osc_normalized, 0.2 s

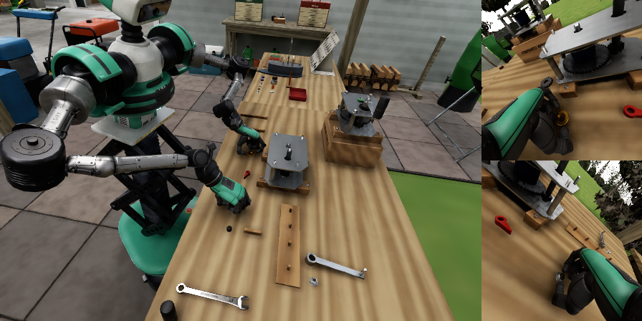R 488 -207 847, 0 0 -100, 98 20 0, 11, tips 18 28 106, 18 66 108, 6 43 74, -10 40 66, -22 39 60. L 451 80 849, 12 -17 -98, -82 -57 0, 25, tips 16 -19 106, 16 -75 107, 6 -43 75, -10 -40 66, -21 -39 60. Base. Camera 662 -687 1447, -24 74 -62, 93 35 5

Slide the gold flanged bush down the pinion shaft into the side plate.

[-0.002, 0.005, -0.008, 0.000, 0.000, 0.000, 0.78, 0.000, 0.007, 0.000, 0.000, 0.000, 0.000, 0.000, 0.000, 0.000, 0.000, 0.000, 0.000, 0.000, 0.000, 0.000, 0.004, -0.006, -0.008, 0.000, 0.000, 0.000, 0.48, 0.000, 0.000, 0.000, 0.002, 0.007, 0.001, 0.000, 0.000, 0.000, 0.000, 0.000, 0.000, 0.000, 0.000, 0.000, 0.000, 0.000, 0.000]
